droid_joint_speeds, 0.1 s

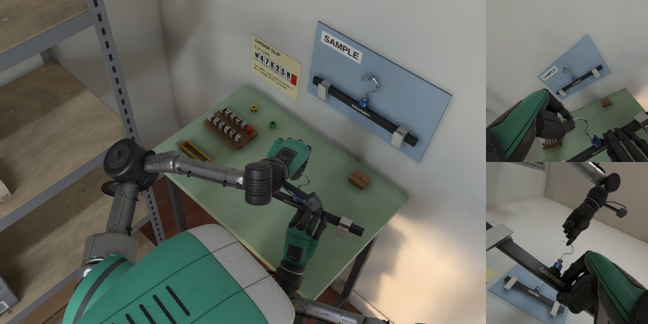R joints 80 34 -108 119 -68 -98 99, 503 -19 166, 100 4 3, -3 6 100, 18, tips 14 21 124, 20 55 126, 4 55 126, -13 54 122, -28 49 109. L joints 108 30 -66 118 50 -103 72, 503 20 291, 36 -1 -93, -93 3 -36, 0, tips 17 -40 125, 17 -53 126, 7 -45 63, -10 -43 56, -22 -42 51. Torso joints 196. Base. Camera -115 -176 1144, 54 29 -79, 48 -88 0

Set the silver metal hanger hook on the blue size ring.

[0.01, 0.00, 0.02, 0.01, 0.02, 0.02, -0.01, 0.96, 0.000, 0.000, 0.000, 0.000, 0.000, 0.000, 0.000, 0.000, 0.000, 0.000, 0.000, 0.000, 0.000, 0.000, 0.000, 0.00, 0.00, 0.00, 0.00, 0.00, 0.01, 0.00, 0.99, 0.000, 0.000, 0.000, 0.000, 0.000, 0.000, 0.000, 0.000, 0.000, 0.000, 0.000, 0.000, 0.000, 0.000, 0.000, 0.000, 0.000, 0.000, 0.00]
